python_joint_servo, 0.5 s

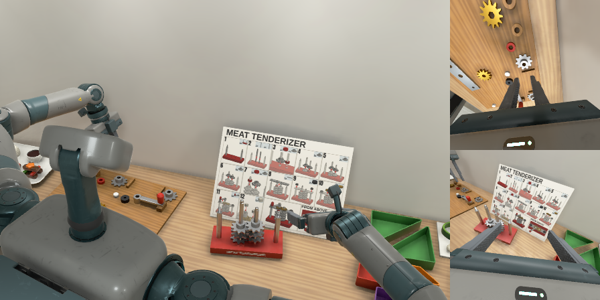R joints 96 77 -100 128 -112 31 -156, 608 -272 228, 65 53 -55, 63 -78 0, 128. L joints 87 60 -91 76 -71 79 -75, 650 448 103, 2 -35 -94, 100 4 0, 31. Torso joints 734. Base. Camera -460 -565 1169, 73 39 -57, 49 -87 2
right.servo_j([1.671, 1.339, -1.745, 2.232, -1.957, 0.538, -2.719])
right.gripper.move(0.128)
left.servo_j([1.511, 1.053, -1.593, 1.323, -1.237, 1.385, -1.307])
left.gripper.move(0.031)
torso.move(0.734)
base.move(0.000, 0.000, 0.000)

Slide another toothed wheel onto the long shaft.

left.servo_j([1.446, 1.048, -1.597, 1.284, -1.249, 1.331, -1.349])
